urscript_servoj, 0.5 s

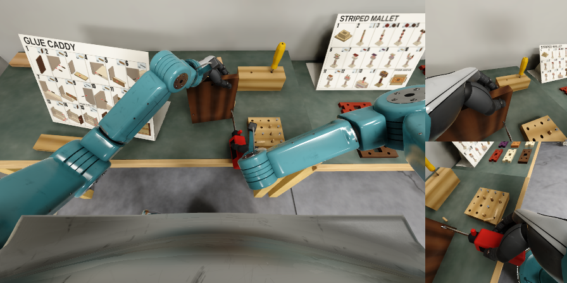R joints 70 25 -118 120 21 -89 -141, 383 -94 861, 60 48 -64, 10 -84 -53, 36, tips 15 19 124, 20 70 125, 4 71 125. L joints 41 11 -44 93 27 -59 66, 544 -47 988, 1 -67 -74, -100 -4 2, 11, tips 17 -35 124, 20 -62 125, 4 -61 125. Torso joints 372. Base. Head 0 62. Camera 111 0 1409, 47 0 -88, 0 -100 0
servoj([1.2244, 0.4450, -2.0668, 2.0915, 0.3646, -1.5605, -2.4569]) # right
rq_move(159) # right
set_thumb([0.015, 0.019, 0.124]) # right
set_index([0.020, 0.070, 0.125]) # right
set_middle([0.004, 0.071, 0.125]) # right
servoj([0.7215, 0.1916, -0.7650, 1.6231, 0.4714, -1.0310, 1.1524]) # left
rq_move(226) # left
set_thumb([0.017, -0.035, 0.124]) # left
set_index([0.020, -0.062, 0.125]) # left
set_middle([0.004, -0.061, 0.125]) # left
set_torso([0.372])
set_base([0.000, 0.000, 0.0000])
set_head([-0.0011, 1.0806])

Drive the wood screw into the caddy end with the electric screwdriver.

servoj([1.1589, 0.7041, -2.0120, 2.1318, 0.1718, -1.0984, -2.3688]) # right
rq_move(199) # right
set_thumb([0.023, 0.055, 0.113]) # right
set_index([0.020, 0.047, 0.118]) # right
set_middle([0.004, 0.059, 0.121]) # right
servoj([0.7150, 0.1894, -0.7728, 1.6097, 0.4782, -1.0329, 1.1473]) # left
rq_move(255) # left
set_thumb([0.019, -0.077, 0.099]) # left
set_index([0.020, -0.032, 0.110]) # left
set_middle([0.005, -0.044, 0.117]) # left
set_base([0.000, 0.000, 0.0001])
